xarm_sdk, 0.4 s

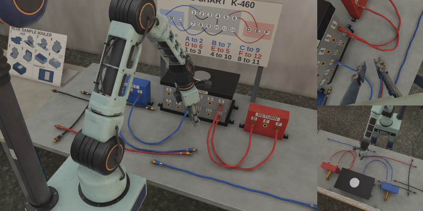R 502 -142 992, 16 -20 -97, -79 -61 -1, 31. Base. Camera -427 -351 1782, 74 29 -61, 37 -93 0
arm.set_servo_cartesian([502.3, -142.3, 992.5, -179.7, -15.2, -52.3])
arm.set_gripper_position(191)
base.move(0.0, 0.0, 0.0)

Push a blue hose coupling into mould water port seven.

arm.set_servo_cartesian([494.8, -163.5, 984.2, -180.0, -15.5, -54.8])
base.move(-0.1, 0.0, 0.0)
